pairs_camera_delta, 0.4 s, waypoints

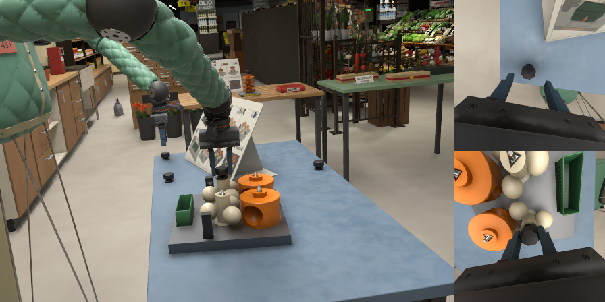R -14 56 1270, 7 96 27, -100 8 -2, 34. L -263 -43 1876, 7 96 27, 8 26 -96, 62. Base. Camera 1354, -8 -96 -27

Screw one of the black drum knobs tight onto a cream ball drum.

R: position x=+1 y=+0 z=+1 rotation rx=+3.6 ry=+46.0 rz=+12.8 grip=-5 | L: position x=+0 y=+0 z=+0 | base forward=+0 left=+0 turn_left=+0.0
